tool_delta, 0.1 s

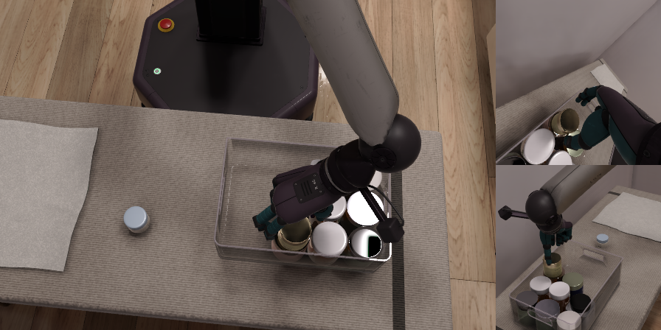R 69 790 230, 0 100 0, -96 0 -27, 72, tips 15 3 124, 24 90 126, 7 91 125, -10 40 66, -21 39 60. Camera 1432, -1 92 39, 100 1 0

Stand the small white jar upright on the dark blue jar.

R501500497500500500501t500500500i500501500m500501500r500500500l500500499
